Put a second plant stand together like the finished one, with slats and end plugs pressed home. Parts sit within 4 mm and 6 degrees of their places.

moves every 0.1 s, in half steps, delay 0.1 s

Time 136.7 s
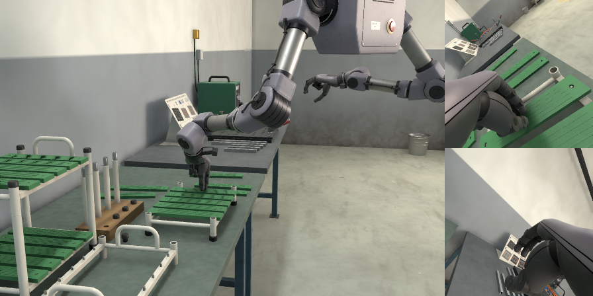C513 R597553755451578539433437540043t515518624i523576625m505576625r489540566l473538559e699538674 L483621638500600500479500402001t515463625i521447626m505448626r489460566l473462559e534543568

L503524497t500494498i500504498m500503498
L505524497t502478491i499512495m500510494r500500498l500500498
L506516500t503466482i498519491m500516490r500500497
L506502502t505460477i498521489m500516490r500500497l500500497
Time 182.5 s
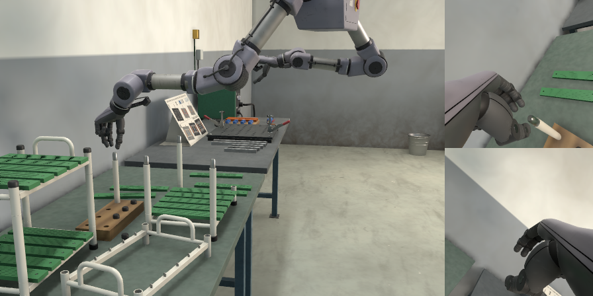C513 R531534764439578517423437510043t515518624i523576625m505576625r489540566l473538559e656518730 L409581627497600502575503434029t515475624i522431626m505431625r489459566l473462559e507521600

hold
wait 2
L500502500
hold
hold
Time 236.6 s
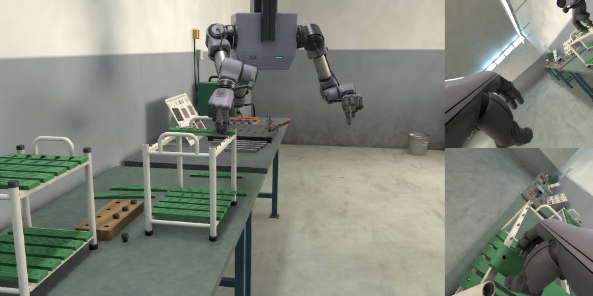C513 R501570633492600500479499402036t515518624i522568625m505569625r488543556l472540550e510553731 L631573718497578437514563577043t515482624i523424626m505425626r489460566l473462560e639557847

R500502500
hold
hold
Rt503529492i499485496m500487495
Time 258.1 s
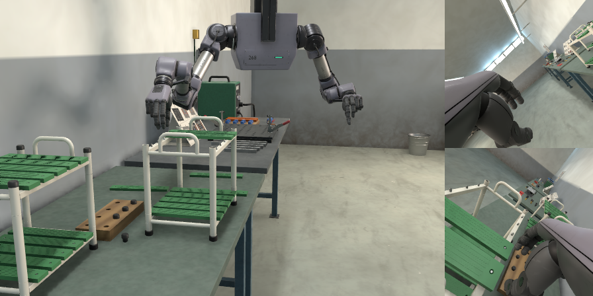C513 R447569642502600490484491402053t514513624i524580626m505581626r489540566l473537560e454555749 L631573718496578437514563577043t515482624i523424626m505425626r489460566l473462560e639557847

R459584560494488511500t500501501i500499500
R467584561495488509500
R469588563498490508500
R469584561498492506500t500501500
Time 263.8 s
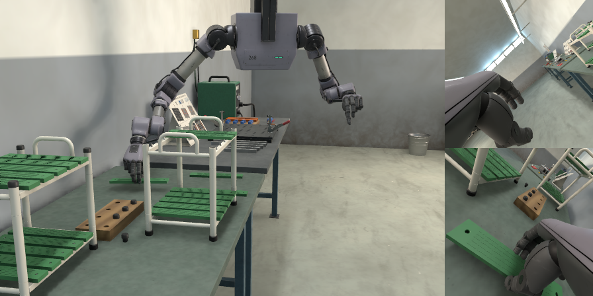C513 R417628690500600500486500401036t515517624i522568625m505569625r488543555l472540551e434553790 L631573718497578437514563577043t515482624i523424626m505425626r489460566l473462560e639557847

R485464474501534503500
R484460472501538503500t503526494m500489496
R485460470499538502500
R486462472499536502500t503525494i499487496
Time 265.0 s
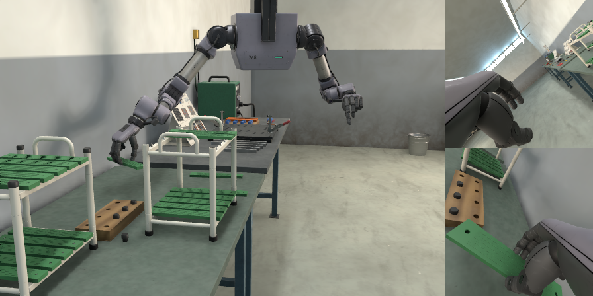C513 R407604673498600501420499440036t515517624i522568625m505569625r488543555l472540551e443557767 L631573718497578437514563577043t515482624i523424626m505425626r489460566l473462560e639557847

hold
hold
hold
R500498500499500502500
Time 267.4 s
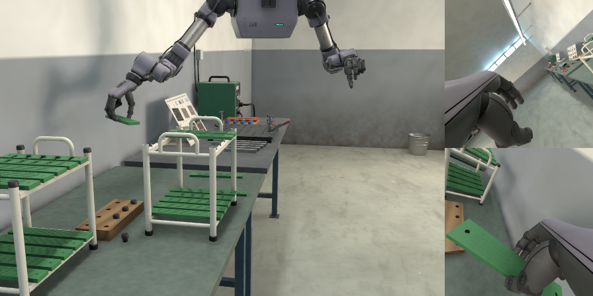C513 R406563671497600501417498444036t515517624i522568625m505569625r488543555l472540551e443517766 L631534718497578437514563577043t515482624i523424626m505425626r489460566l473462560e639517847

hold
hold
hold
hold
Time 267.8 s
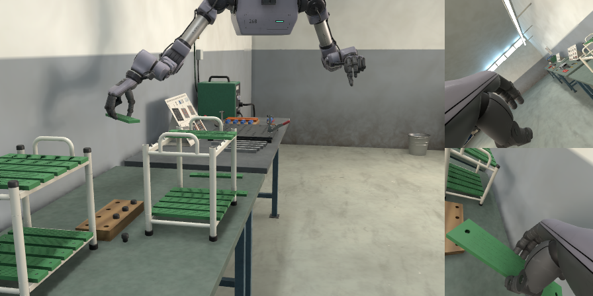C513 R406563671497600501417498444036t515517624i522568625m505569625r488543555l472540551e444517766 L631533718497578437514563577043t515482624i523424626m505425626r489460566l473462560e639517847

R500498500
B499498505
B496493515
B493486528
B490479539
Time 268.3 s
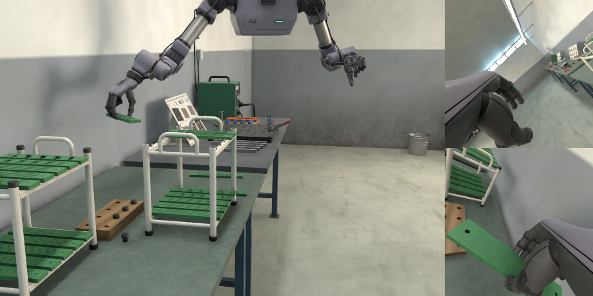C513 R409563668497600501419498442036t515517624i522568625m505569625r488543555l472540551e442517763 L632533721499578437512563577043t515482624i523424626m505425626r489460566l473462560e634517852

B487474549
B485469559
B484466566
B483462573
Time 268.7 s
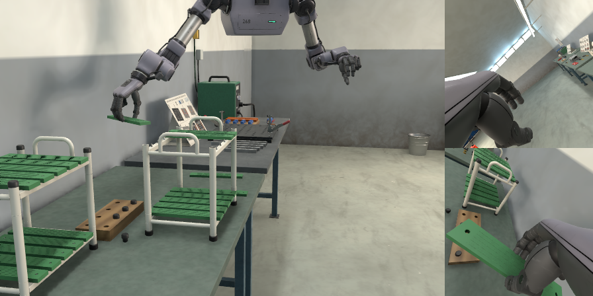C513 R419563652497600501428498430036t515517624i522568625m505569625r488543555l472540551e438517750 L631533738508578438500562578043t515482624i523424626m505425626r489460566l473462560e613517869

B482460577
B481458580
B481457581
B482459578
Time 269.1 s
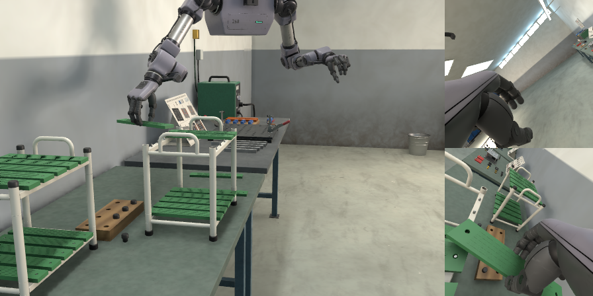C513 R439563632496600500446498416036t515517624i522568625m505569625r488543555l472540551e435517731 L626533764522578441483562576043t515482624i523424626m505425626r489460566l473462560e578517887

B482460576
B483463571
B484466565
B487472555
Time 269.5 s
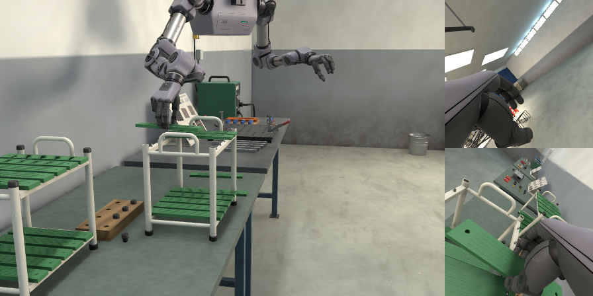C513 R462563617496600499466498406036t515517624i522568625m505569625r488543555l472540551e437517713 L616533786534578447466562570043t515482624i523424626m505425626r489460566l473462560e543517896

B489477546
B491482535
B494488524
B497494511
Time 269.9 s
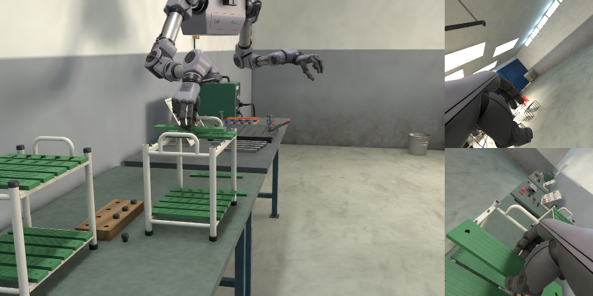C513 R477562610497600499478498403036t515517624i522568625m505569625r488543555l472540551e439517704 L608533798541578452458563566043t515482624i523424626m505425626r489460566l473462560e525517898

hold
hold
hold
hold
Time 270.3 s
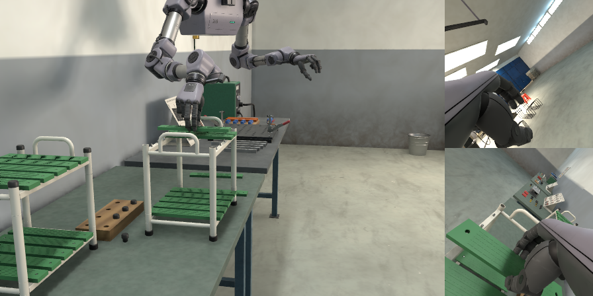C513 R478563610497600499479498402036t515517624i522568625m505569625r488543555l472540551e439517704 L608533799541578452457563565043t515482624i523424626m505425626r489460566l473462560e524517898

hold
R498510499
R498520499
R498524499502498501500
R499520497
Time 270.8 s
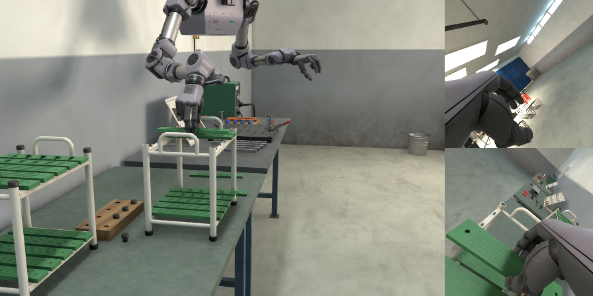C513 R478565610497600499479499402036t515517624i522568625m505569625r488543555l472540551e440518704 L608533799541578453457563565043t515482624i523424626m505425626r489460566l473462560e524517898

R497512497
hold
R500500500
hold
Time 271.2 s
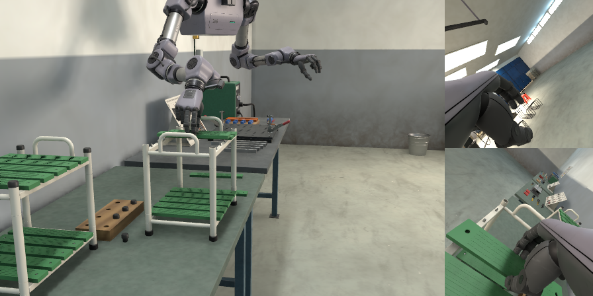C513 R477568610497600500480499402036t515517624i522568625m505569625r488543555l472540551e441518705 L608533799541578452457563565043t515482624i523424626m505425626r489460566l473462560e524517898

hold
R500502500503500499500
R500504500
R501510498
R502514501
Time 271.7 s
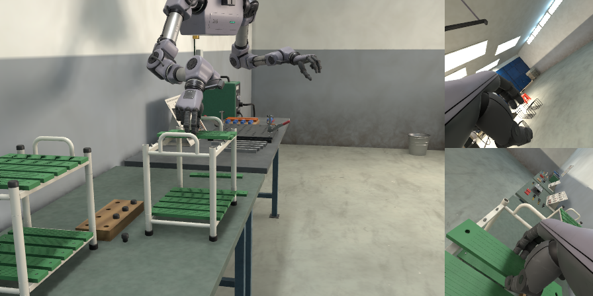C513 R477568610497600501480500402036t515517624i522568625m505569625r488543555l472540551e442518704 L608533799541578452457563565043t515482624i523424626m505425626r489460566l473462560e524517898

R502512501
hold
R500500500
hold
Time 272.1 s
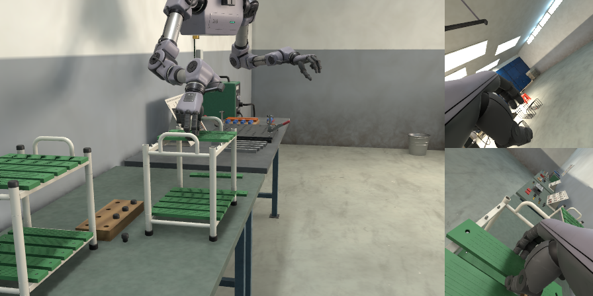C513 R478570610497600501480500402036t515517624i522569625m505569625r488543555l472540551e442519705 L608533799541578453457563565043t515482624i523424626m505425626r489460566l473462560e524517898

R500500500t502520496i499490498m500491497
Rt500507499i500497499m500497499
Rt500499500i500501500m500501500
hold
Rt500499500
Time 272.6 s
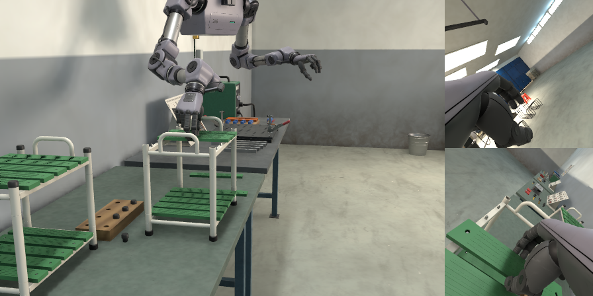C513 R478570610497600501480500402039t515516624i523570625m505570625r488543555l472540551e442519705 L608533799541578452457563565043t515482624i523424626m505425626r489460566l473462560e524517898

Rt500499500i500501500m500501500
Rt500497500i500503500m500503500
Rt500496500
Rt500495500
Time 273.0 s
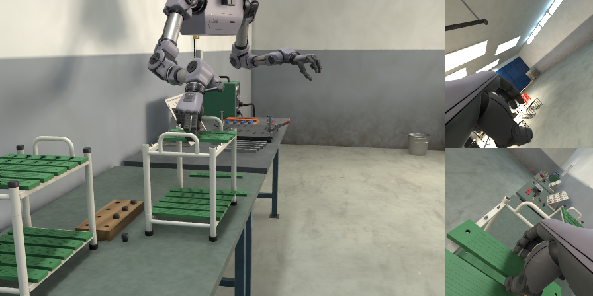C513 R478570610497600501480500402043t515515624i523573625m505573625r488543555l472540551e442519705 L608533799541578452457563565043t515482624i523424626m505425626r489460566l473462560e524517898

Rt500495500
R499498502
R499488502t500495500
R501480503t500500501i500499500r500497511l501498509
R499482502501500498500t500511499i500495499m500496499r500498510l501498508
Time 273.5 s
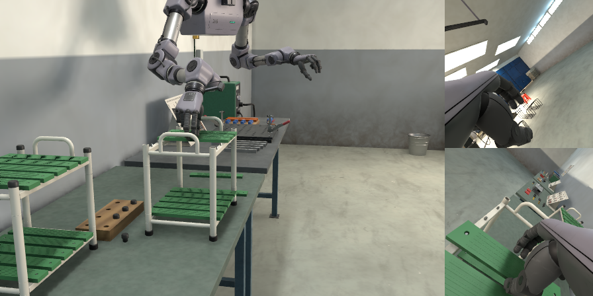C513 R478568610497600501480500402046t515512624i523573625m505574625r488542556l472540551e441518704 L608533799541578452457563565043t515482624i523424626m505425626r489460566l473462560e524517898

R499488502t501524496i499490498m500491497r500499505l500499504
R499490502t503534491i499485496m500485495r500500497l500501498
R499492502499500497500t500497501i500501501m500501501r500500502l500500502
R499494502t499489504i500504502m500503503
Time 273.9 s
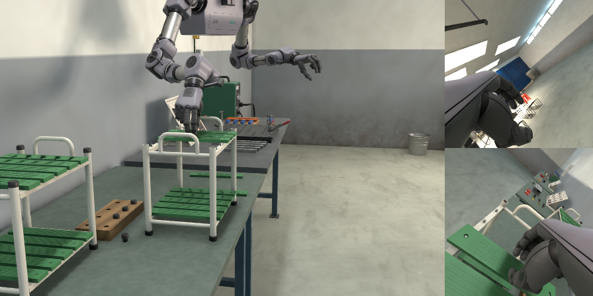C513 R478566610498600501480500402007t517540619i522561623m505562622r489540562l473538556e439517704 L608533799541578452457563565043t515482624i523424626m505425626r489460566l473462560e524517898

R499494504t498489504i500504502m500503503
R501498503501500498500t500501500m500500501r500500501
Rt501515496i499493498m500494498r500500498l500500498
R498504499t500503500i500498500m500498500r500499500l500499500
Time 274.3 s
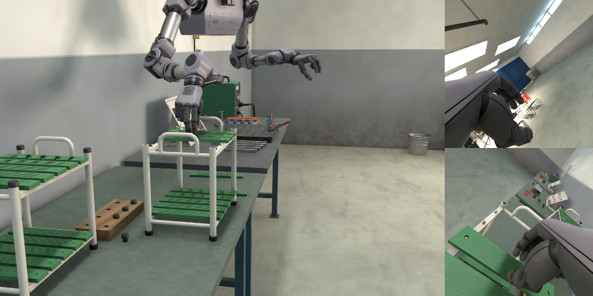C513 R478565611500600500480500402023t515528624i522566625m505566625r489540566l473538560e438517704 L608533799541578452457563565043t515482624i523424626m505425626r489460566l473462560e524517898

R500506500t500501501i500497500m500496500r500500501
R500508500i500499501m500497501r500500501l500500501
R500506500t500501501i500497501m500496501
R500506500t500503500i500497500m500496500
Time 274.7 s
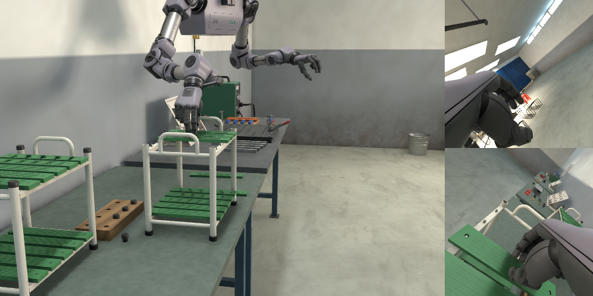C513 R478566611500600500480500402014t515532624i522562625m505561625r489540566l473537560e438517705 L608533799541578453457563565043t515482624i523424626m505425626r489460566l473462560e524517898

R500508500t500504500i500495500m500495500
R501512503t500504500i499494500m500495500
R501516503t500504500m500495500
R499520504t500504500i499494500m500495500
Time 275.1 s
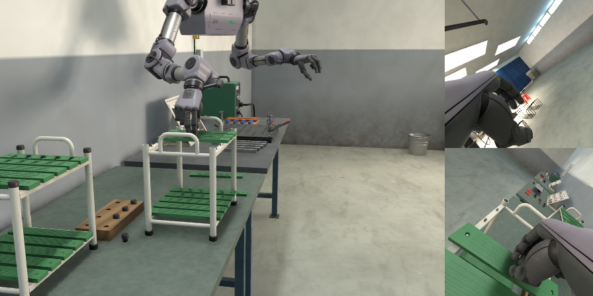C513 R478568611500600500480500402004t515536624i521556626m505555625r489540566l473537560e439518705 L608533799541578452457563565043t515482624i523424626m505425626r489460566l473462560e524517898

R498526506t500505500m500496500
Rt500506500
R498524508t500507500
R496512507t502516494i499491496m500492496r500500498l500500499
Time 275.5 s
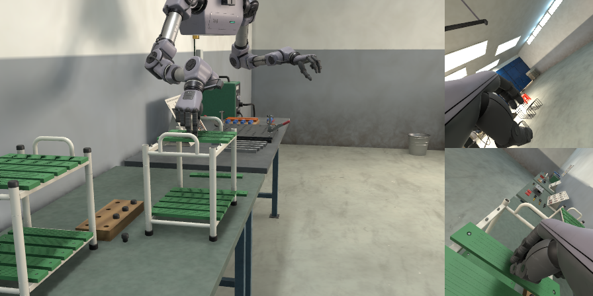C513 R478568610501600500480500402000t514540625i521552626m505551625r489540566l473537560e439518705 L608533799541578452457563565043t515482624i523424626m505425626r489460566l473462560e524517898

R496500507t504526488i499486494m500488493r500500497l500500497
R496486501t505529485i499484493m500486492r500500497
R499474496t506535480i498481490m500484490r500500497l500500497
R501480496t506533481m500485490r500500497l500500498
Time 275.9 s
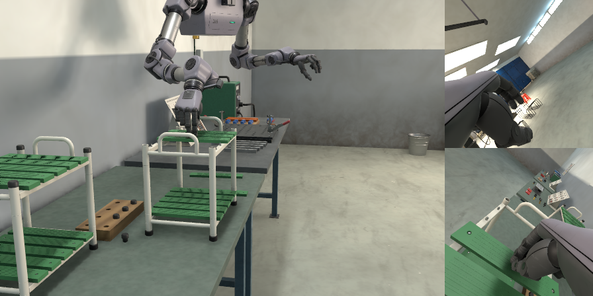C513 R477567611500600501480501402000t514544623i521551626m505548624r489540563l473537557e438517704 L608533799541578453457563565043t515482624i523424626m505425626r489460566l473462560e524517898

R500492500t505530483i499482491m500487492r500500497l500500498
Rt506531482i499482491m500487491r500500497l500500498
Rr500501497l500501498
R500500500t506530483l500501498
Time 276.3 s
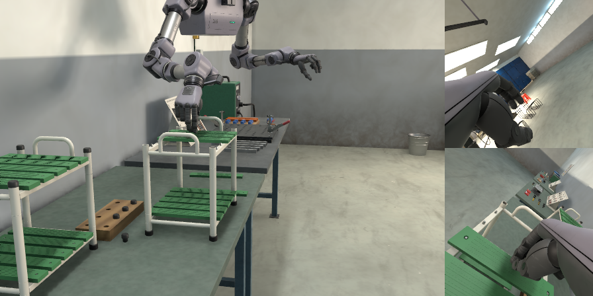C513 R478565611500600500480500402000t514545623i521551625m505547624r489540559l473538554e437517704 L608533799541578452457563565043t515482624i523424626m505425626r489460566l473462560e524517898

Rt505530482m500487492
Rt504523487i499485493m500491494r500501497l500501498
Rt503516492i499490496m500494497l500501498
Rt502511494i499493497m500497498l500501498
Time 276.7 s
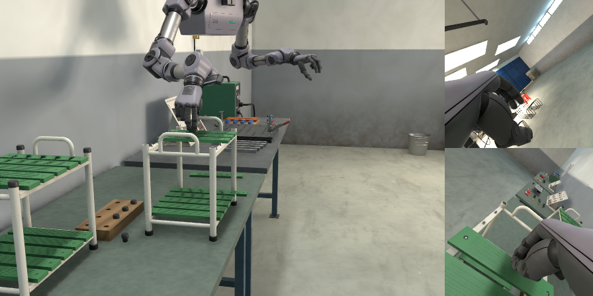C513 R478565611500600500480500402000t514544623i521551625m505548624r488542556l472539551e437517704 L608533799541578452457563565043t515482624i523424626m505425626r489460566l473462560e524517898

R500492500t500503498i500498499m500501500r500501498l500501498
R500480500t500499499i500499500m500503501r500502499l500501499
R500474500t500499499i500500501r500501502l500500501 L499502497
R500476500r500499504l500499503 L499504496
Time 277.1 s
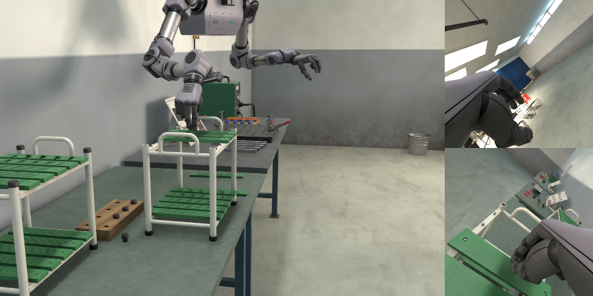C513 R478561611500600500480500402000t514542622i521552626m505550624r488543555l472540550e436516703 L607533799541578453457562565043t515482624i523424626m505425626r489460566l473462560e523517897

R515488499497500497500r500498504l500499503 L499502496
R535500497494498494500t500501500r500499503l500499503 L499500497
R563510500491498489500t500497501i500504501m500504502r500499503
R582514502488498486500t500485502i501516502m500516503r500499504l500499504
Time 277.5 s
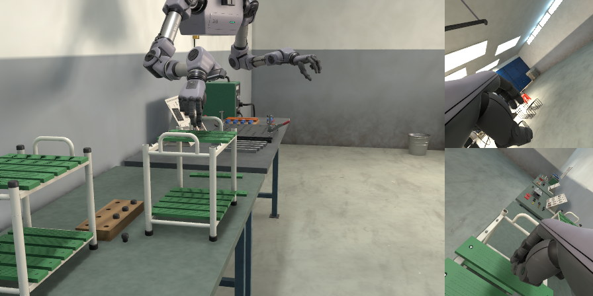C513 R484561610504600496480497402000t514540623i521551626m505552625r488541560l473539554e440518704 L607533798541578453457563565043t515482624i523424626m505425626r489460566l473462560e522518896

R597512507487498481500t500475501i503527501m500524501r500499505l500499505
R599510512487500481500t500476500i502524500m500524499r500499505
R600506516491502482500i502516498l500500503
R601506520494502481500t500494500i501507498
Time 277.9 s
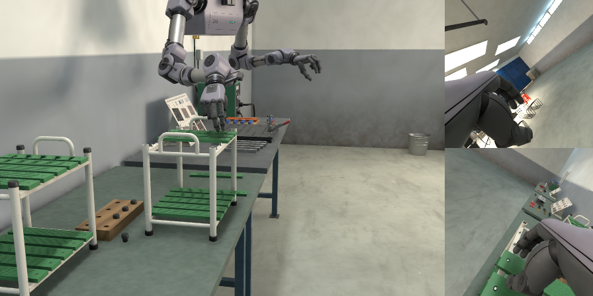C513 R506563612517598489480492402049t514514624i523578627m505579626r489540565l473538559e455524709 L607533798541578453457563565043t515482624i523424626m505425626r489460566l473462560e522518896

R597504526495502482500
R595506531497502482500t501501501
R591506536499504483500m500499500
R590508540499506483500i500499499
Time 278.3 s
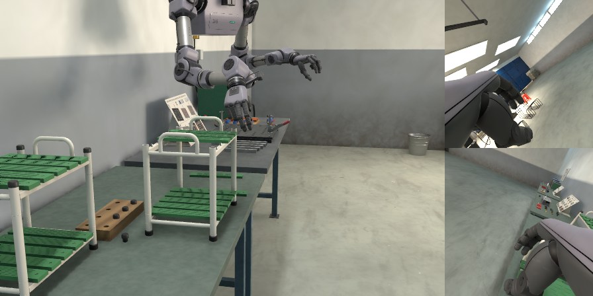C513 R526563618529595486477493403052t515513624i523580626m505580626r489540566l473538560e469527715 L607533798541578453457563565043t515482624i523424626m505425626r489460566l473462560e522518896

R587514550501506484500
R581520554505506485500
R567532560506508487500
R556542567508508490500
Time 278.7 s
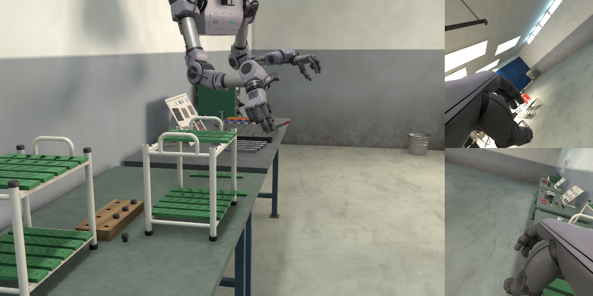C513 R544568629539591487471498404050t515514624i523579625m505579626r489540566l473538560e481528724 L607533798541578453457563565043t515482624i523424626m505425626r489460566l473462560e522518896

R533556572508508496500
R515568570508508501500
R491574565507506504500
R474576559506502508500
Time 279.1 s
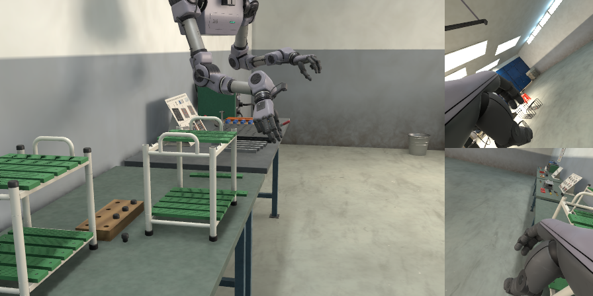C513 R548581644538592489466504406050t515514624i523579625m505579626r489540566l473538560e483531734 L607533798541578453457563565043t515482624i523424626m505425626r489460566l473462560e522518896

R462576553504500512500
R454574550504500512500
R447570546504498514500
R441570544504498514500
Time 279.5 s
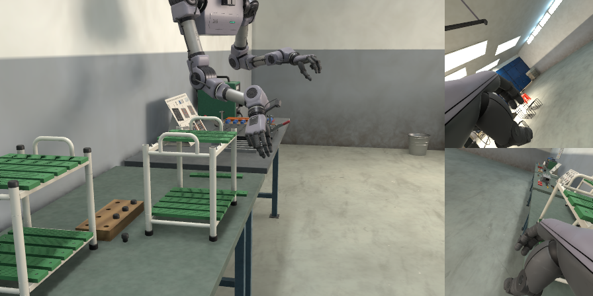C513 R538597655530595492466503406050t515514624i523579625m505579626r489540566l473538560e478534742 L607533798541578453457562565043t515482624i523424626m505425626r489460566l473462560e523518896

R438566543501496515500
R434562540501494515500
R430560540503494516500
R428558540503494516500
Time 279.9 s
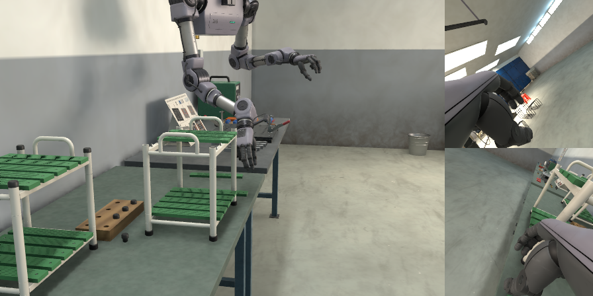C513 R524610664519598495469501405050t515514624i523579625m505579626r489540566l473538560e470536747 L607533798541578452457562565043t515482624i523424626m505425626r489460566l473462560e523518896

R427556541501492515500
R424554540503490518500
R422550540503490518500
R422546538503490516500
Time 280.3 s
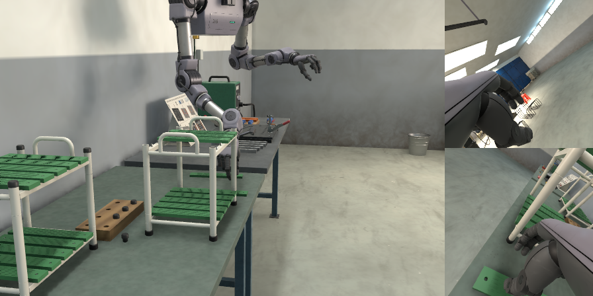C513 R507622673507600497475499403050t515514624i523579625m505579626r489540566l473538560e461537752 L607533798541578452457562565043t515482624i523424626m505425626r489460566l473462560e523518896

R432538534502492513500
R447530527503492511500
R470518515 L500500500499500497500
hold
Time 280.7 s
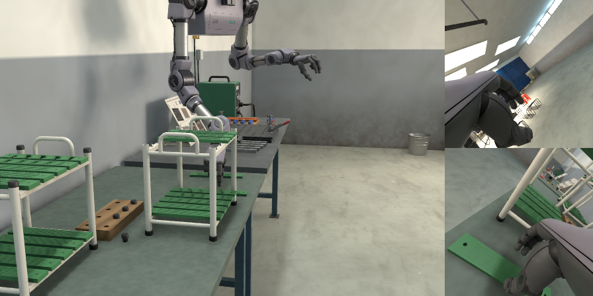C513 R496628678500600499481499402050t515514624i523579625m505579626r489540566l473538560e455537755 L607533798542577452458563565043t515482624i523424626m505425626r489460566l473462560e522518896

R497500501 L500500500500500500500
hold
hold
hold
R503516499
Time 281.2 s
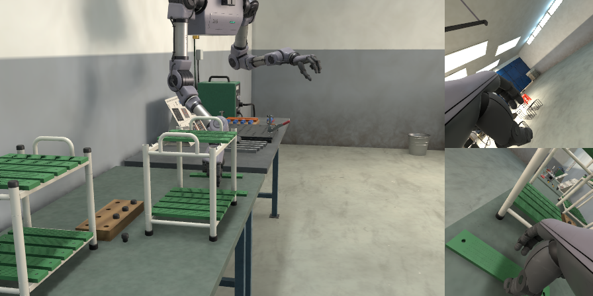C513 R495628678500600499481499402050t515514624i523579625m505579626r489540566l473538560e455537755 L607533798542577452458563565043t515482624i523424626m505425626r489460566l473462560e522518896

R503532499
R503534499
R502528501
R500526500
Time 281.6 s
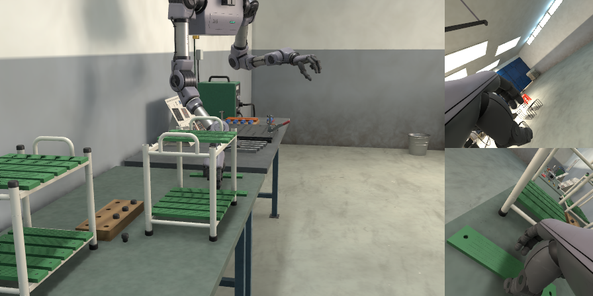C513 R496634678500600499481499402050t515514624i523579625m505579626r489540566l473538560e459537751 L607533798542577452458563565043t515482624i523424626m505425626r489460566l473462560e522518896

R500524500
hold
R499506502
Rt501504500i500497501m500496500
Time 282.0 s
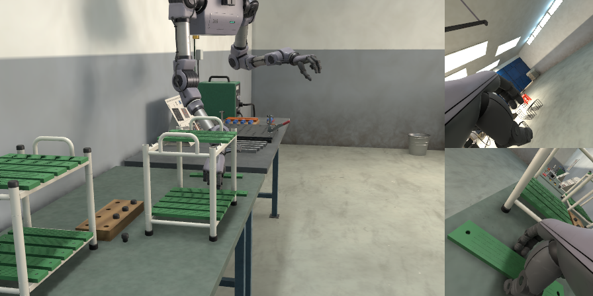C513 R496637678500600499481499402051t514513624i523579625m505579626r489540566l473538560e460537750 L607533798542577452458563565043t515482624i523424626m505425626r489460566l473462560e522518896

R499506504t501505500i500496500m500495500 L500500500
Ri500495500m500495500
Ri500495500m500495500
Rt501505500i500496500m500495500
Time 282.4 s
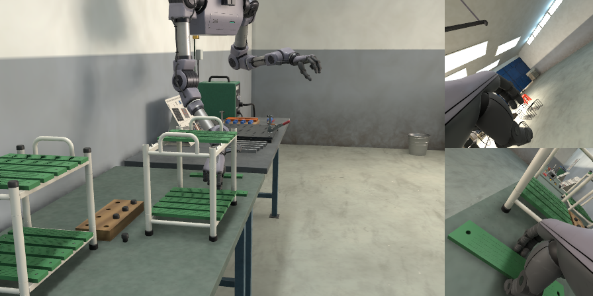C513 R496637678500600499481499402047t514513624i523575625m505575625r489540566l473538560e460537750 L607533798542577452458563565043t515482624i523424626m505425626r489460566l473462560e522518896

Ri500495500m500495500
Rt501506500i500495500m500495500
Ri500495500m500495500
R497506503499500502500i500495500m500495500
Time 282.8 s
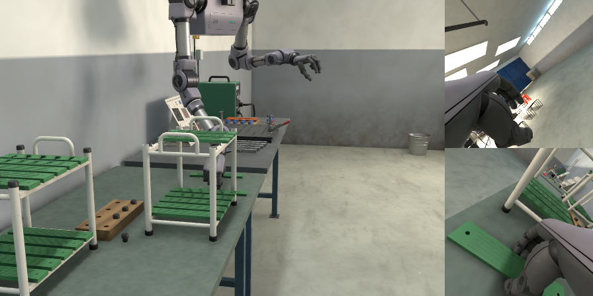C513 R496637678500600499481500402041t514513624i523570625m505569625r489540566l473538560e460537750 L607533798542577452458563565043t515482624i523424626m505425626r489460566l473462560e522518896

Rt501502500i499495500m500500499
Rt501504500i500499500m500499500
Rt502518498i499493498m500493498r500500499l500500498
Rt503532493i499487496m500486495r500500497
Rt504541488i499482494m500483493l500500497
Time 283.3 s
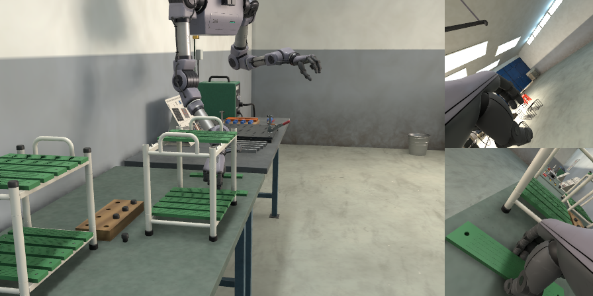C513 R496637678500600499481499402038t514514624i522567625m505566625r489540565l473538559e460537750 L607533798542577452458563565043t515482624i523424626m505425626r489460566l473462560e522518896

R497504503t504539489i499484495r500500497
R497502503t504537490i499483495r500500497l500500498
R497496503t504533491i499485495m500485494l500500498
R497488503t503528494i499487496m500487495r500500497l500500498
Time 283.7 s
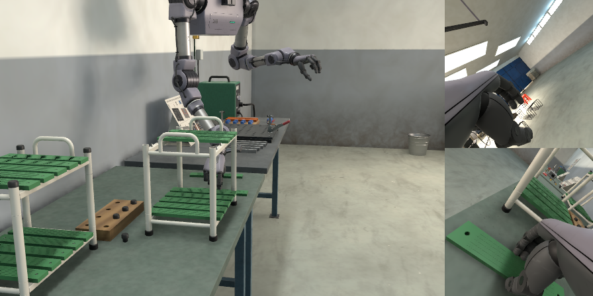C513 R496637678500600500481499402036t513516624i522566625m505566625r489540561l473538556e460537750 L607533798542577452458563565043t515482624i523424626m505425626r489460566l473462560e522518896

R500478500t503522496i499490497m500490496l500500498
R501474498t502518497i499492498m500492497r500501497l500501498
R500474500t502515498i499493499m500493498l500501498
R500476500t502514498i500494498m500494498r500501498l500501498
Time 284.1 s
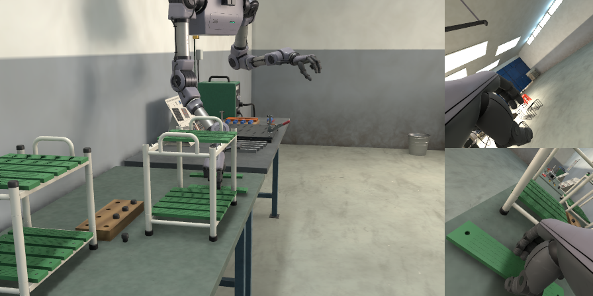C513 R496633678499600499481499402037t514515624i522567625m505567625r488541558l473539553e457537753 L607533798542577452458563565043t515482624i523424626m505425626r489460566l473462560e522518896

R500482500t502516498i499492498m500492498r500501499l500501498
R500490500t501518497m500491497r500501499
Rt501522496i499489497m500489496r500502499l500501499
Rt501523496
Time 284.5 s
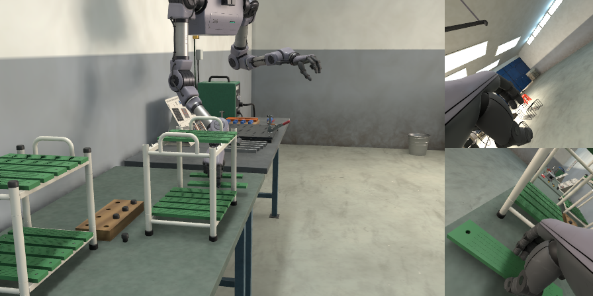C513 R496630678499600499481499402037t514515624i522567625m505567626r488542556l472540551e456537754 L607533798542577452458563565043t515482624i523424626m505425626r489460566l473462560e522518896

Rt502523496
R500492500
R500476500
R500458500
